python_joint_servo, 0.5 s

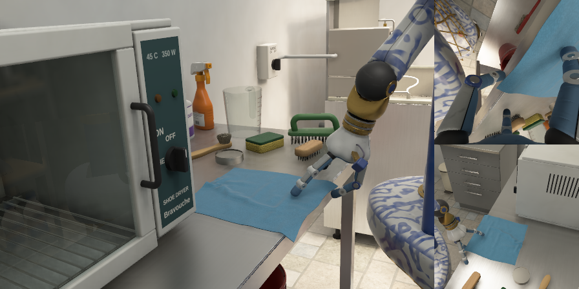R joints -54 -7 44 142 -20 33 71, 74 308 -7, 24 23 -94, 68 65 33, 120, tips 0 -11 146, 84 48 139, -84 49 139. Torso joints 405. Camera -704 714 374, 93 -20 -30, -23 -97 -7
arm.servo_j([-0.943, -0.123, 0.771, 2.484, -0.353, 0.571, 1.236])
arm.gripper.move(0.120)
arm.move_thumb(0.000, -0.011, 0.146)
arm.move_index(0.084, 0.048, 0.139)
arm.move_middle(-0.084, 0.049, 0.139)
torso.move(0.405)

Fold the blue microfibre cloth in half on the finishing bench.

arm.servo_j([-0.954, -0.110, 0.672, 2.397, -0.177, 0.679, 0.993])
arm.move_index(0.084, 0.049, 0.139)
